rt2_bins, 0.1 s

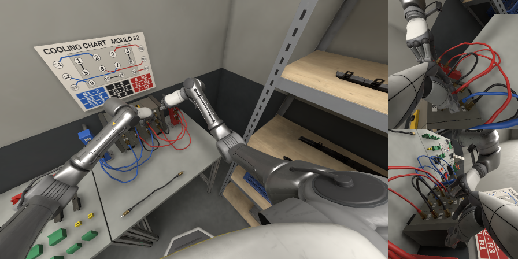R 784 -70 230, 58 30 -76, -28 95 16, 9, tips 17 32 122, 18 69 124, 7 47 80, -11 43 71. L 728 59 190, 31 13 -94, -39 92 0, 0, tips 18 -40 123, 19 -62 124, 7 -48 69, -11 -46 61. Base. Camera 134 -25 712, 65 -22 -73, -32 -95 0

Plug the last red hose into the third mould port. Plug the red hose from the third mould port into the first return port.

0 128 128 128 128 128 128 232 128 128 128 128 128 128 128 128 128 128 128 128 129 129 128 128 128 128 255 128 128 128 128 128 128 128 128 128 128 128 128 128 128 128
